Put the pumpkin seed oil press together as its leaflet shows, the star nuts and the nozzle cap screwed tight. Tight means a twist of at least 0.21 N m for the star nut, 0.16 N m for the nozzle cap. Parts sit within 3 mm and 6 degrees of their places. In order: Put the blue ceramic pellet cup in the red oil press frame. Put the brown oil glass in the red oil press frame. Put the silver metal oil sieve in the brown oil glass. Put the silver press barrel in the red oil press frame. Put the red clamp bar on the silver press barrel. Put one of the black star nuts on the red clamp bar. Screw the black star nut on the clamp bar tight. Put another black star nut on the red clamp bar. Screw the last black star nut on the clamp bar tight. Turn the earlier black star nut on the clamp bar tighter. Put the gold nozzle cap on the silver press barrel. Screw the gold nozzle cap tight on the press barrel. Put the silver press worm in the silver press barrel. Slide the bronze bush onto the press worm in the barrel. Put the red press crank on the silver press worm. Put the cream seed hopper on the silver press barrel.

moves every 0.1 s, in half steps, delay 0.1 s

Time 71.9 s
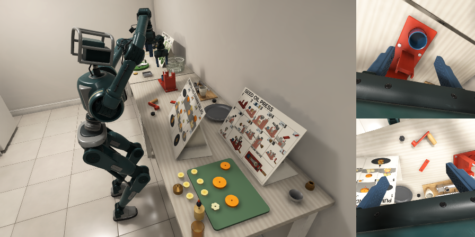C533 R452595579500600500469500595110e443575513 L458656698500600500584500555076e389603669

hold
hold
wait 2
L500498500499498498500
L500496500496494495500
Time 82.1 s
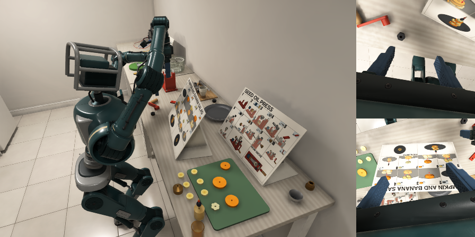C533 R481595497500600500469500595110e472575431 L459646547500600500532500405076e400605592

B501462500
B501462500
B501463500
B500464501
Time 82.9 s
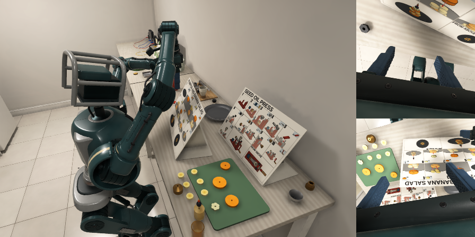C533 R492595466500600500469500595110e483575400 L470646516500600500532500405076e411605561

B501470500
B500471500
B500472500
B501474500
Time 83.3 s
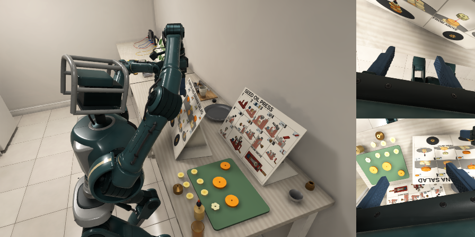C533 R496595453500600500469500595110e488575387 L474646503500600500532500405076e416605548

B501476500
B500478500
B500479500
B501481500
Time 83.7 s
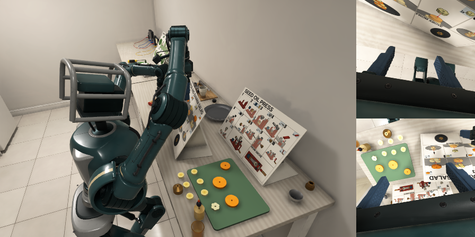C533 R500595443500600500469500595110e491575376 L478646494500600500532500405076e419605538

B501483500
B500485500
B500487501
B500490501
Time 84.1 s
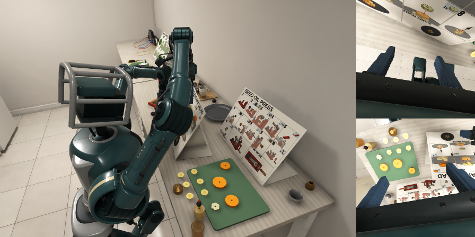C533 R503595435500600500469500595110e494575369 L481646485500600500532500405076e422605530

B500492500
B500494499
B500496500
hold
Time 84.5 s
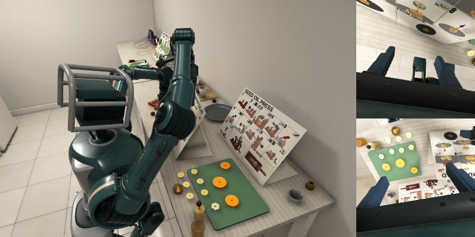C533 R504595431500600500469500595110e495575366 L482646482500600500532500405076e423605527

hold
B500499500
B500497500
B500496500
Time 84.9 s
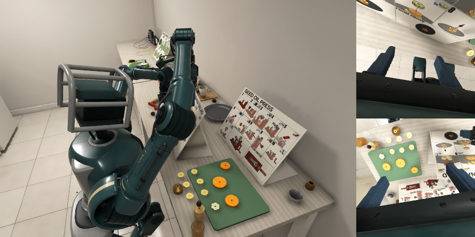C533 R504595431500600500468500595110e495575365 L482646481500600500532500405076e423605526

B500496500
B500496500
B500495500
B501494500
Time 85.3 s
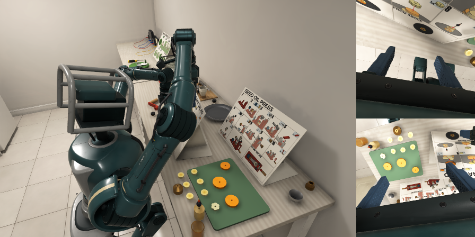C533 R504595430500600500468500595110e496575363 L482646480500600500532500405076e424605525

B501493500
B500492500
B500491500
B500491500
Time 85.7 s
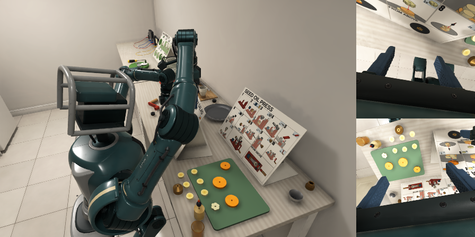C533 R506595427500600500468500595110e497575361 L484646477500600500532500405076e425606522

B500491500
B500490500
B500490500
B500490500
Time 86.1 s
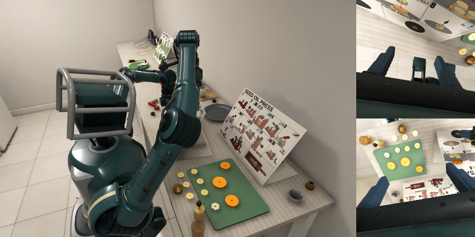C533 R507595423500600500468500595110e498575357 L485646473500600500532500405076e426606518

B500490500
B501489500
B501489500
B500490500
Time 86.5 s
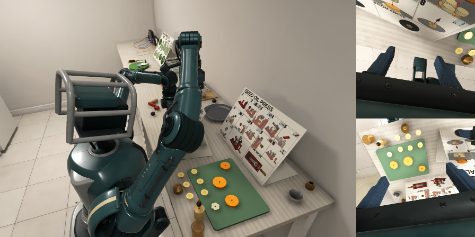C533 R508595418500600500468500595110e500575352 L486646468500600500532500405076e428605513

B500490500
B500490500
B500490500
B500491500
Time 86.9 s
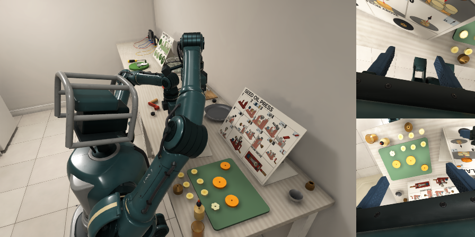C533 R510595414500600500468500595110e501575348 L488646464500600500532500405076e429605509

B500491500
B500492500
B500492500
B500493500
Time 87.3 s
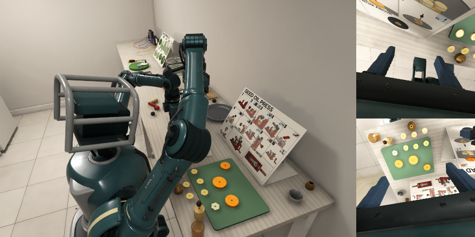C533 R511595410500600500468500595110e503575344 L489646460500600500532500405076e430605505

B500494500
B501494500
B501495500
B500496500
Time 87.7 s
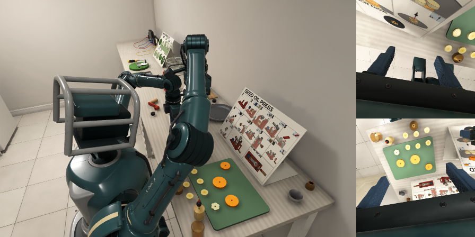C533 R512595408500600500468500595110e504575341 L490646458500600500532500405076e432605502

B500497500
hold
B500499500
hold
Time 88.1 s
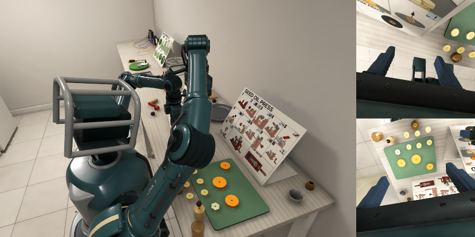C533 R513595406500600500468500595110e504575340 L491646456500600500532500405076e432605501

hold
hold
hold
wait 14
R517508510502498493500e496496501
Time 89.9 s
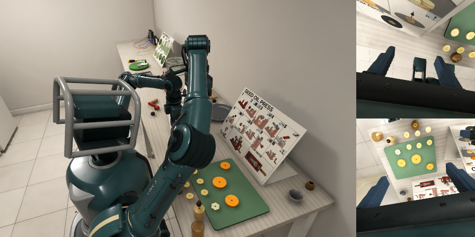C533 R513595406500600500468500595110e504575340 L491646456500600500532500405076e432605501

R538518521506496485500e493496500
R562530533509494478500
R578536541512492473500
R585538544513490470500e516510501
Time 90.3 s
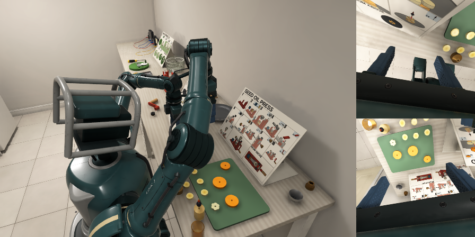C533 R519597409508600503466500594110e504575341 L491646456500600500532500405076e432606501

R584536542513492470500
R582536546515492469500
R581540549515490469500
R580540550513490470500
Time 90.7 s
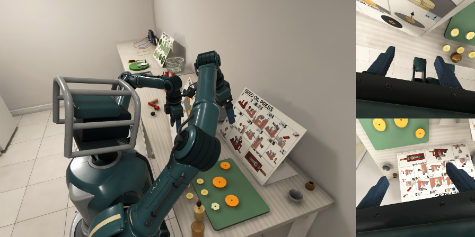C533 R539607420531594515459499591110e508578342 L491646456500600500532500405076e432605501

R576542548514492472500
R575544547514494472500
R576548545514494475500
R572550546513492478500
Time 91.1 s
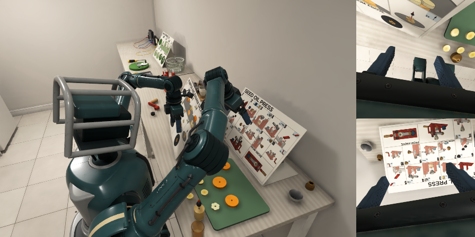C533 R557616431549583526454500589110e513584344 L491646456500600500532500405076e432605501

R566552545512492479500
R562556546512494479500
R560560547513496480500
R547550540511496484500
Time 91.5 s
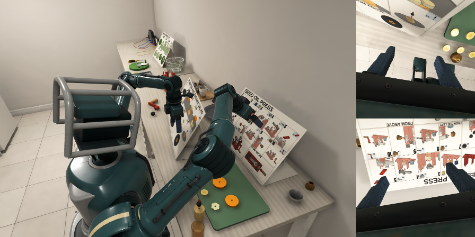C533 R570626439559573534449500586110e518592349 L491646456500600500532500405076e432605501

R533534528507496490500
R518518514
hold
R500500500502500499500
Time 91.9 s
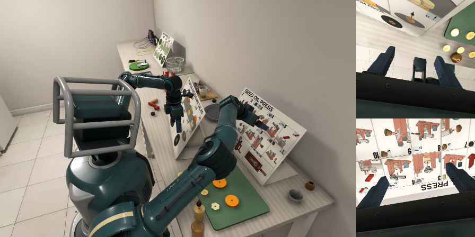C533 R579636447564565541447500585110e521598353 L491646456500600500532500405076e432605501

hold
hold
R496512495498500501500
R493526490496500505500
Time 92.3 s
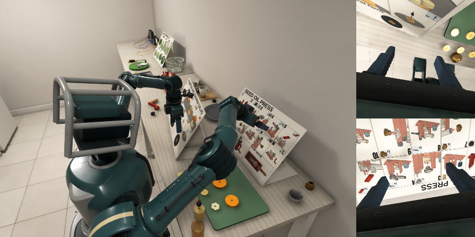C533 R579636447565564541447500585110e521598353 L491646456500600500532500405076e432605501

R488540484496498508500
R483550480494498509500
R479558478493498510500
R480558480493500510500
